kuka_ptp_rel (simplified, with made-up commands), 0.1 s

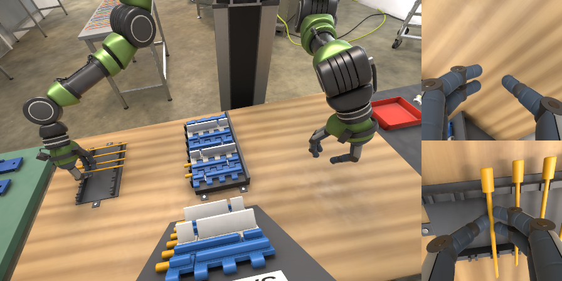R joints 33 20 60 32 -61 116, 544 -469 45, -8 -3 -100, -93 -35 9, 2, tips 0 -10 145, 12 9 146, -12 9 146. L joints 0 -7 105 -30 -81 -119, 444 265 122, -4 -7 -100, 49 87 -9, 25, tips 0 22 145, 12 -20 146, -12 -21 147. Torso joints 793. Base. Camera 791 58 576, -61 -20 -77, -19 98 -10

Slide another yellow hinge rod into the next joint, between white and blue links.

R: PTP_REL {A1 -1.62, A2 -2.57, A3 3.61, A4 -0.80, A5 -0.10, A6 2.16}
R: GRIP(0.0)
L: GRIP(25.3)
